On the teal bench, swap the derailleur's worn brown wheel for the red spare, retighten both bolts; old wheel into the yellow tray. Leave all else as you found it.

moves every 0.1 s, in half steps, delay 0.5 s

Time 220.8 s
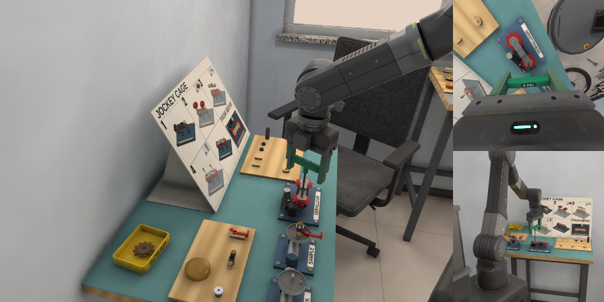C532 R546630429500600500565500424075e602510389

R502502498500606502500
R500502498502604500500
R500502500500604500500
R500502500500606500500
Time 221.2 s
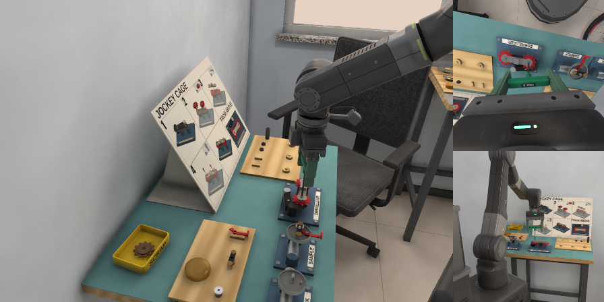C532 R546630429500600500492500400075e602510389

R500502500500608500500
R502502500502606500500
R502502500500606500500
R502502500500602500500
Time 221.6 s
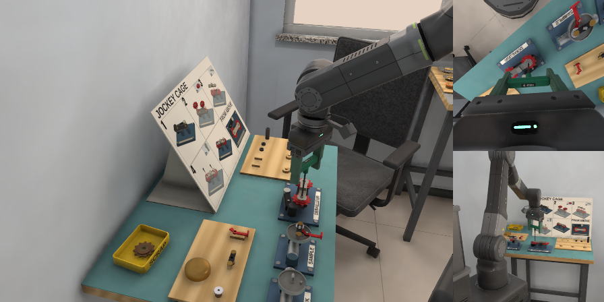C532 R546630429500600501423500436075e602510388

R502502500500598500500
R500502500500596498500
R500502500500596498500
R502502500500588500500
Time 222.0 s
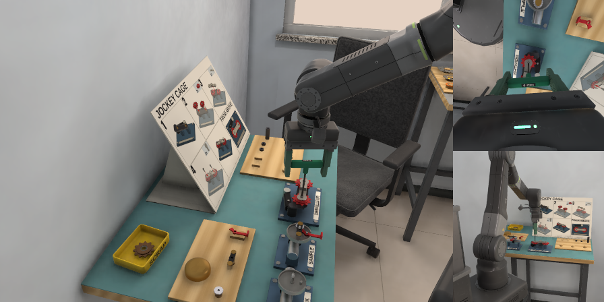C532 R546630429500600500400500508075e602510389

R502502500500576500500
R502502500500548500500
R502502500500522500500
hold
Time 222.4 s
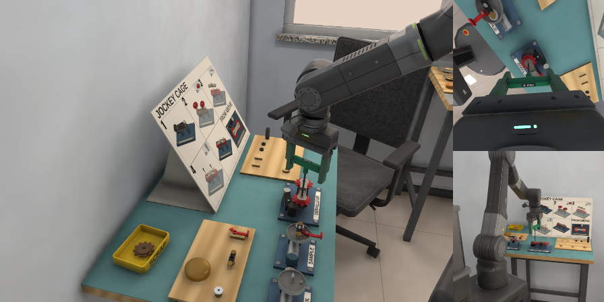C532 R546630429500600500430500571075e602510389

hold
R502502500500492498500
R502502500500478498500
R502494500500482500500
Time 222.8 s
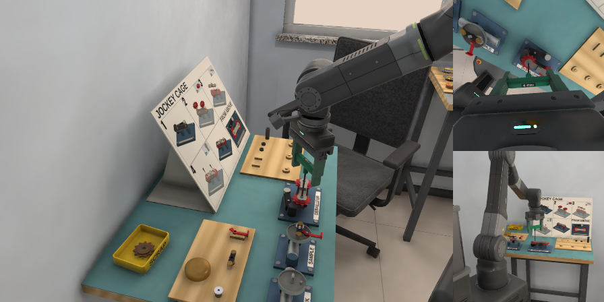C532 R546630429500600500464500593075e602510389

R502486502500492500500
R500476516500488500500
R496474536500482500500
R491482568500480500500
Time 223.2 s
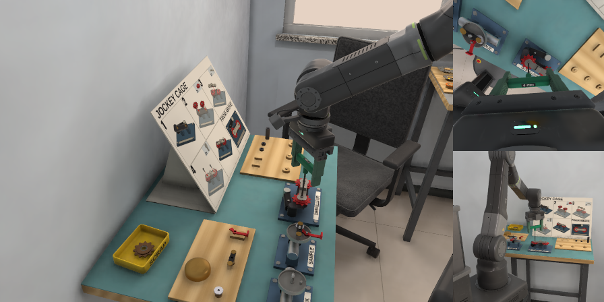C532 R546630429500600500460500592075e602510389

R489490594500478500500
R489496606500478500500
R488498608502478500500
R487500606502478500500
